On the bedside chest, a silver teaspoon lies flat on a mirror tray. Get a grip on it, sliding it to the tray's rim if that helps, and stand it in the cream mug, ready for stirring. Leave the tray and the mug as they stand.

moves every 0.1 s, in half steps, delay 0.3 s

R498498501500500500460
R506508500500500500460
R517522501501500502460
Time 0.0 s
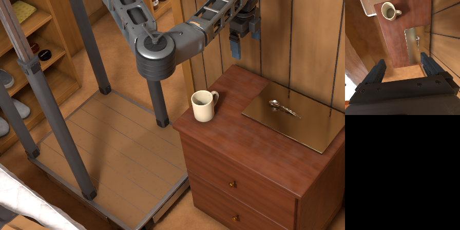C548 R519785567500600500564500577094e458724501

R531542505
R543560510503500503500
R549574511503500503460
R553584507503500503464
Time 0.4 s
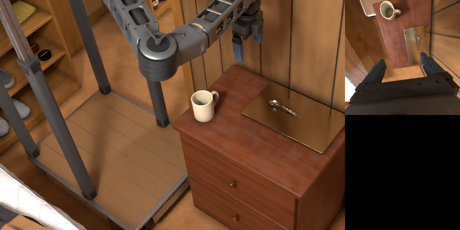C548 R523790568499600501564500577085e461727503

R552588508504500505500e536556535
R553590510504500505500
R550590509505500503500
R548590506505500503500
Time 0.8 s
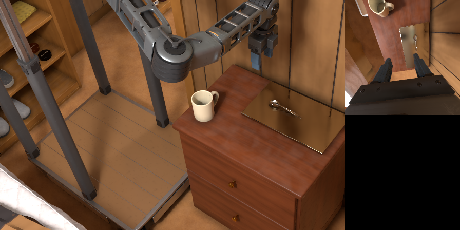C548 R534809569495600504564500577049e469737510

R545592506504500505500
R546592508504500505500
R546594508504500505500
R545596509505500503500e537554568
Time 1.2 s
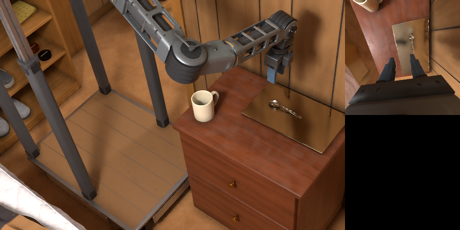C548 R545829571491599507564500577040e477747519

R542598509505500503500e535554575
R536596506504500505500e537548579
R532588504503500503500
R530580504503500500500
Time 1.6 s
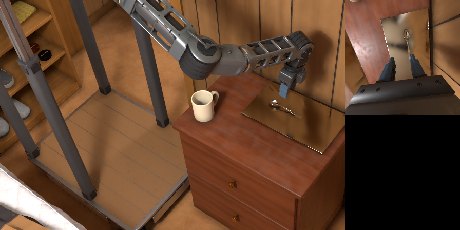C548 R554850573486598511564500577040e486758534

R523562502502500499500
R513544502
R507524502
R501508502
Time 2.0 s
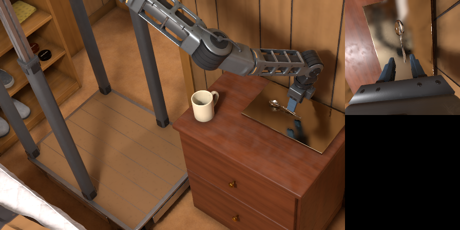C548 R560868573484598513564500577040e493766550

hold
hold
hold
hold
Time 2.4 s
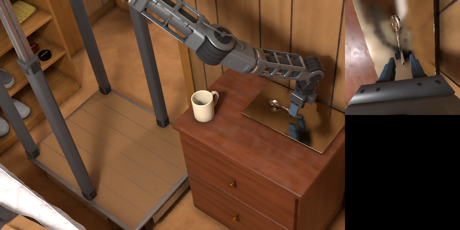C548 R561872573484598513564500577040e494767555

R500494500
R500492500
hold
R497496500
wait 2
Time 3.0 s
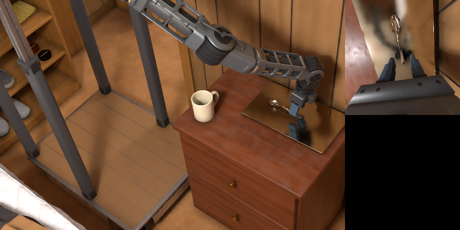C548 R561871573484598513564500577040e494767554

R497498500
R499502498
R497506497
R496508498
R497508500500498500500
R499508498
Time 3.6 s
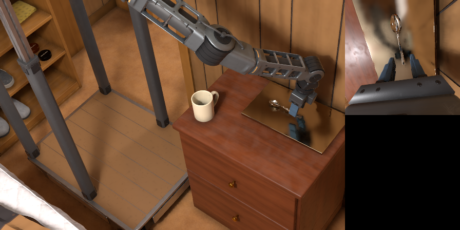C548 R561872573484598513564500577040e494767555

R499508498
R497508500
R497506500
R497506497
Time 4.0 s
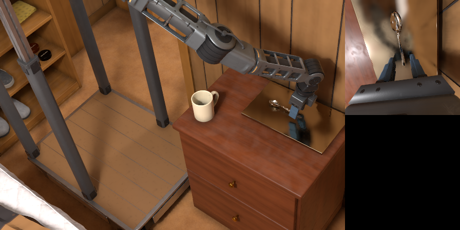C548 R561875572484598513563500577040e495768558

R499508498
R498508501
R498506501
R497496500
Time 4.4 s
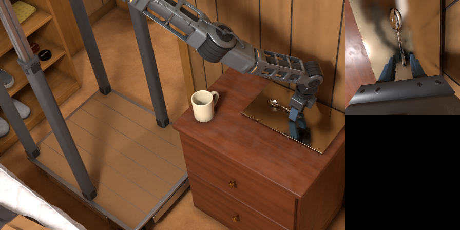C548 R561877572484598513564500577040e496769561

hold
hold
hold
hold
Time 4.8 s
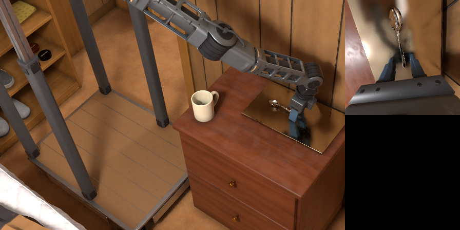C548 R561878572484598513563500577040e496769561

R498496501
R498496501500500500460
hold
hold
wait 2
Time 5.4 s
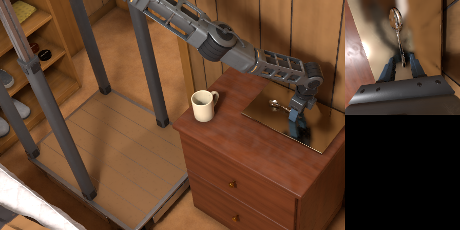C548 R561878572484598513563500577040e496769561

hold
hold
hold
hold
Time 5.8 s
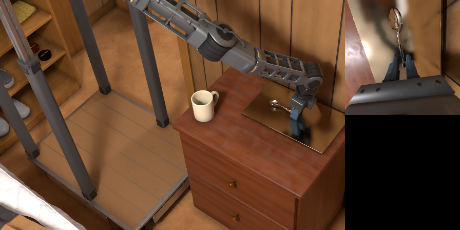C548 R561878572484598513563500577012e496769561

hold
R500494500
R500482500
R499466498
R497452497
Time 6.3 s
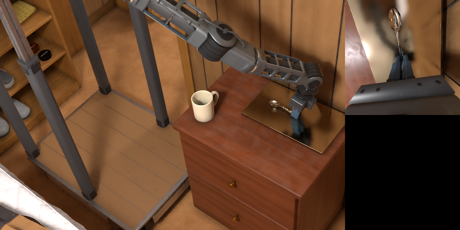C548 R561877572484598513563500577008e496769561

R497448500
R497464500
hold
R497496503
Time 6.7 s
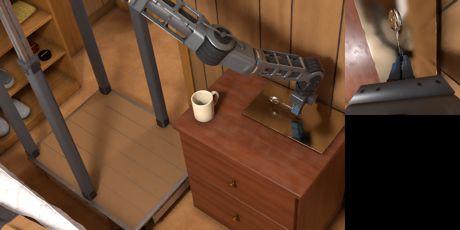C548 R561869572484598513563500577008e494766552

hold
R497494500499502498500
R490486495496506495500
R479476491492510491500
R465464487488514486500
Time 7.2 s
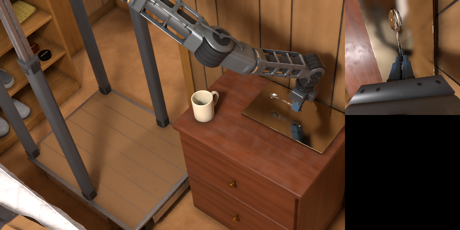C548 R561868572484598513564500577008e493765550

R453454488484520485500
R441448487482524482500
R436446487479524481500e437482427
R430448489477524483500e442488442
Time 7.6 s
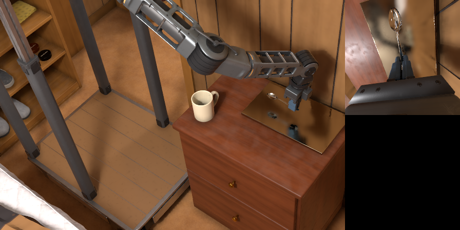C548 R556862570493600507570500571008e484762535

R426448490476524484500e447488453
R421448491476524484500
R418450494475526487500
R415454496474526488500
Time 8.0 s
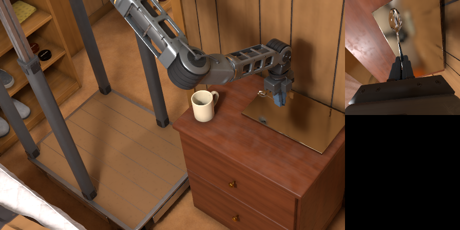C548 R542852567507599491582500558008e471759521

R415458499471526488500e477510491
R416460504471526491500e491510502
R417460508471526491500e525490508
R418462509469524492500e553472513
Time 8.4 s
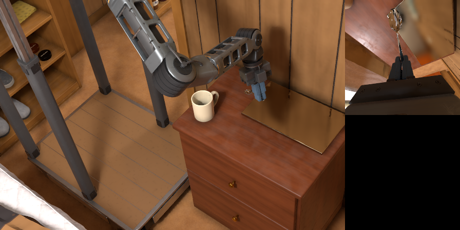C548 R524842566514595471591499542008e463758516

R417464511469524495500e565476526
R420466514469526498500e568488539
R423472518469526498500e574494552
R428476520469526498500e604472572
